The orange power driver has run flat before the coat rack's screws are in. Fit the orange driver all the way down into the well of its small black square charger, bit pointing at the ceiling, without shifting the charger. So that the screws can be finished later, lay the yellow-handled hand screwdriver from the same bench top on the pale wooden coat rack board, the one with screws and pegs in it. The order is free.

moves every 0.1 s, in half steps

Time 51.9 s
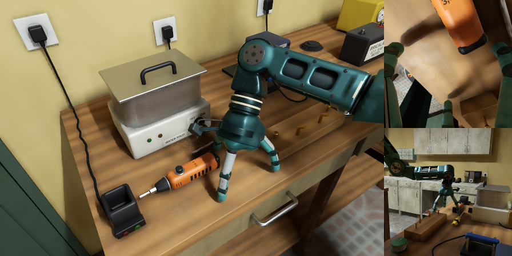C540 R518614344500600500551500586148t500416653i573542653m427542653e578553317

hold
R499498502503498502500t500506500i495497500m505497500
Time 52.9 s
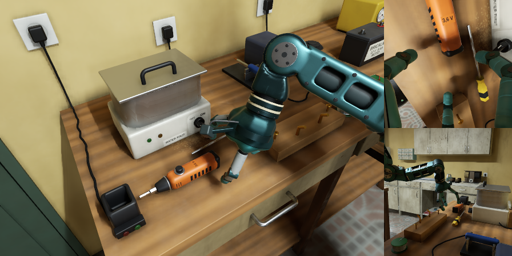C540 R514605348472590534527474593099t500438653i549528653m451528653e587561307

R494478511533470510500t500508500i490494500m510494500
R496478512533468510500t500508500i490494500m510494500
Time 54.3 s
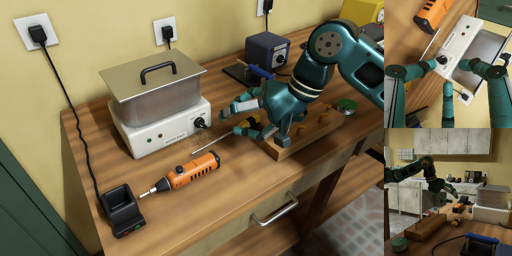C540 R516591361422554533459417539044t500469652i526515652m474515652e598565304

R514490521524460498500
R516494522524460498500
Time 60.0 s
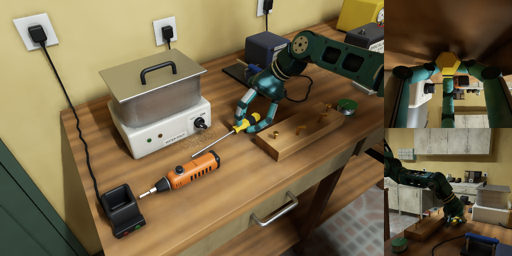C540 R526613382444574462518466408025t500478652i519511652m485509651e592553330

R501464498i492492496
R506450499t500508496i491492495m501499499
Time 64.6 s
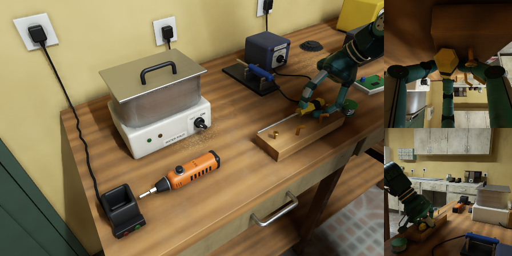C540 R569606385441573466511466407034t500472651i523513651m481511651e612560323

hold
Rt500501500
R501498498
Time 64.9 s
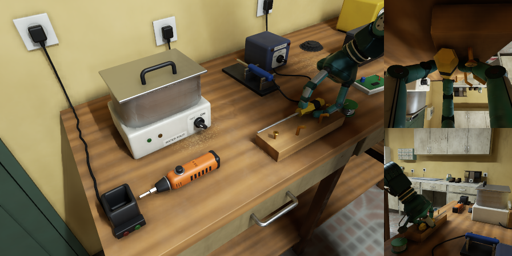C540 R569606385441573466511466407034t500473652i523513651m480511651e612560323

hold
R500498500
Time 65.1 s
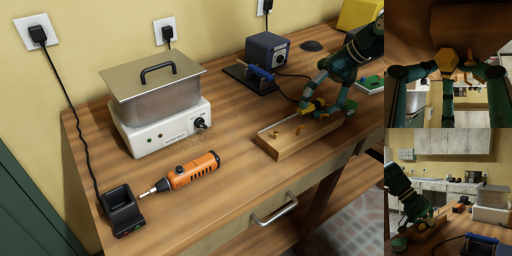C540 R570605385441573466511466407035t500473651i524514652m480511651e612560323

Rm497502500
R500498500t500499501m497502501
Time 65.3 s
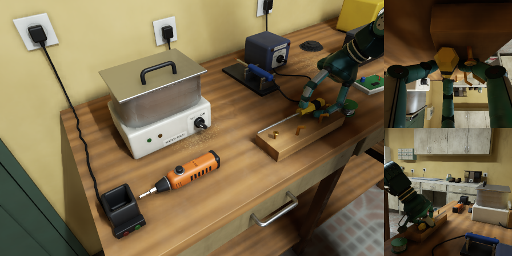C540 R570605385441573466511466407035t500473651i524514652m480512651e612560323

R500498500i501501500m496502501
Rt500498501i501501501
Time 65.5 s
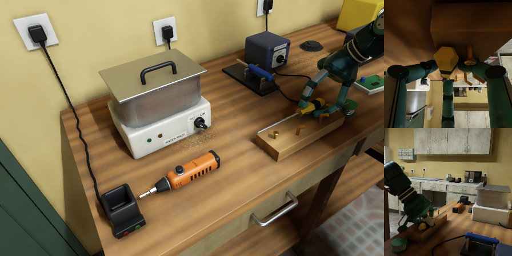C540 R570605385441573466511466407037t500472652i524514652m478513651e612560323

Rt500499500m498501501
hold
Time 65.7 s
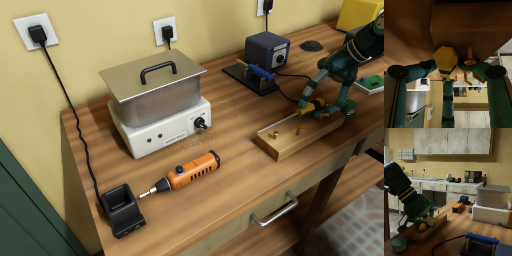C540 R570605385441573466511466407040t500471652i525514653m476514652e612560323

hold
R498494499t500498500i502501500m497502500
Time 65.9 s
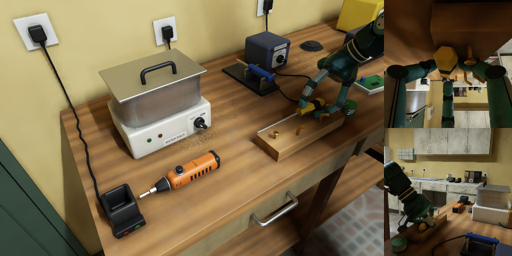C540 R570605385441573466511466407041t500471652i525514653m476514652e612560323

R498486499
R500476500t500498500
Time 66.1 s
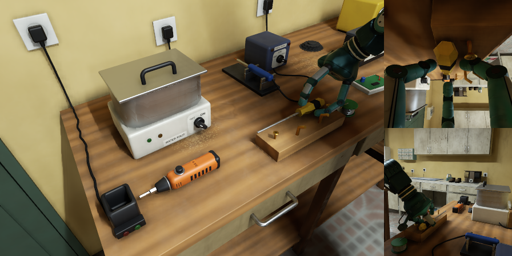C540 R569603385441573466511466407044t500470652i526515653m473515652e612560323

R498466499t500497500i502501500m498501500
R489454494501496498500t500492500i507504499m493504500
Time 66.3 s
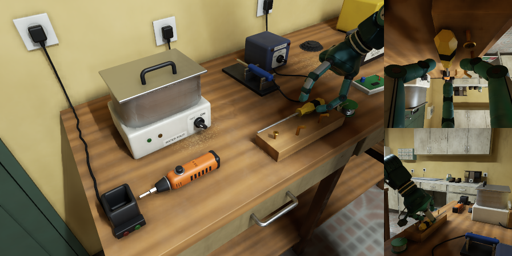C540 R569599385441573466511466407048t500468652i528516653m472516652e612560323

R478450486501492496500t500487500i511507499m489506500
R462450478503488490500i510506500
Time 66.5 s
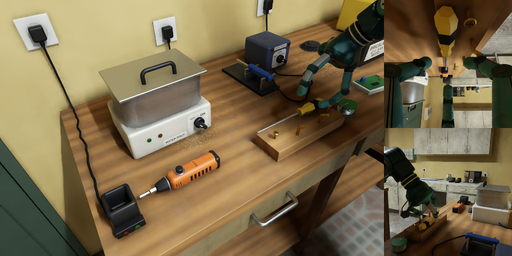C540 R566593383444575465513466407064t500459652i535520652m465520652e611560323

R445454470504484485500
R434462464505480481500
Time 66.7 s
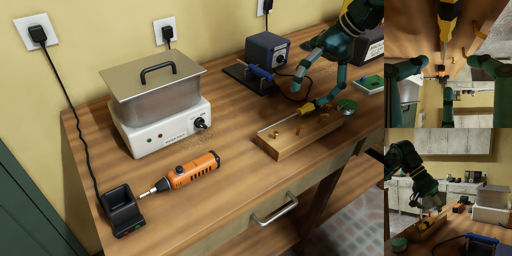C540 R562589381449578464516467407070t500456652i538522652m463522652e608559324

R430470460508480481500
R425474459508480481500
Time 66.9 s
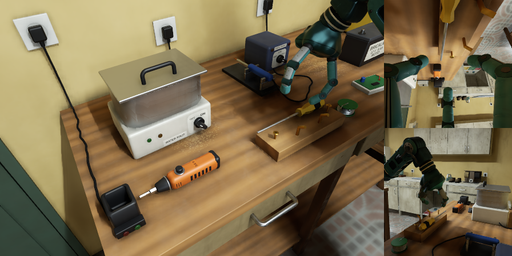C540 R552586375460584463522469407072t500456652i538522652m462522652e602558324

R422476460509480479500
R422480460510482480500
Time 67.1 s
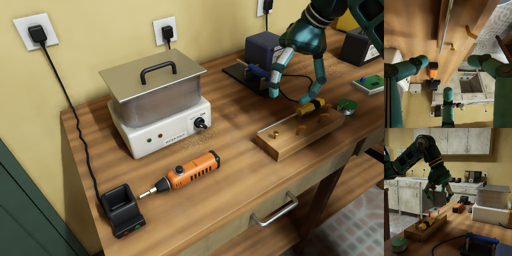C540 R544583371470588463526470408072t500456652i538522652m462522652e596557324

R422484460512484481500
R422488460513484480500
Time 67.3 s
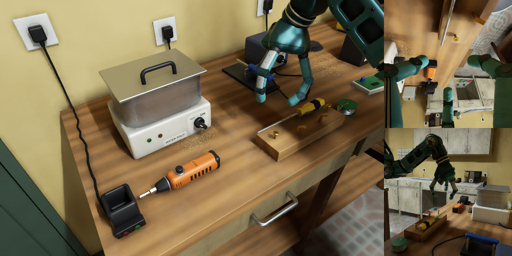C540 R536582366479592466530473408072t500456652i538522652m462522652e590555323

R421490458514484478500
R421492458516484480500
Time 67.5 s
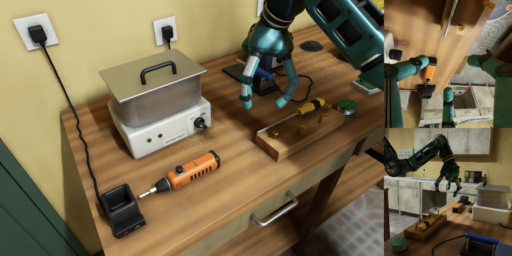C540 R530581363487594469532474409072t500456652i538522652m462522652e583553322

R421494458515484481500
R424496458516486482500
